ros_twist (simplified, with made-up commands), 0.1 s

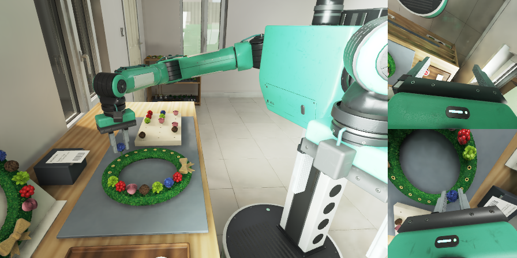R 680 -130 117, -1 0 -100, 97 26 -1, 28. L 417 402 252, 0 0 -100, 0 100 0, 110. Base. Camera 677 544 485, -32 -84 -43, -94 35 1

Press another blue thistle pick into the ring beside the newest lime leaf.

right_twist: {linear: {x: 0.098, y: 0.128, z: -0.020}, angular: {x: 0.00, y: 0.00, z: 0.00}}
right_gripper: {position: 0.000}
left_twist: {linear: {x: 0.000, y: 0.000, z: 0.000}, angular: {x: 0.00, y: 0.00, z: 0.00}}
left_gripper: {position: 0.110}
cmd_vel: {linear: {x: 0.000, y: 0.000}, angular: {z: 0.00}}
